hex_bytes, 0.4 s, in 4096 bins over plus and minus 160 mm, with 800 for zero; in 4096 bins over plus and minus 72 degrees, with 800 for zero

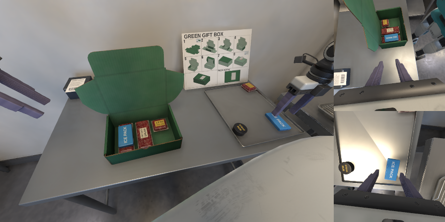R 505 412 379, -1 100 0, 99 1 15, 74. L -364 265 264, 41 91 11, 26 0 -97, 44. Base. Head -27 47. Camera 492, 0 73 68, 100 0 0

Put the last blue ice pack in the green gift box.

7FD87080F80080680E6B1800800800800800800A7E800800800800800
